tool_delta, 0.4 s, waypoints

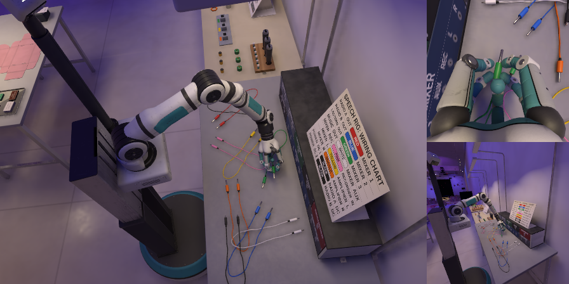R 124 1296 651, 13 74 -66, -69 54 48, 22, tips 0 -25 147, 24 -8 147, 5 11 143, 12 -17 93, -16 -4 146. Base. Camera 2225, -11 84 53, 99 13 0

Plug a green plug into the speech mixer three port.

R490527469520472461496t500500500i500500500m493495495r500500500l507503496 B500500500
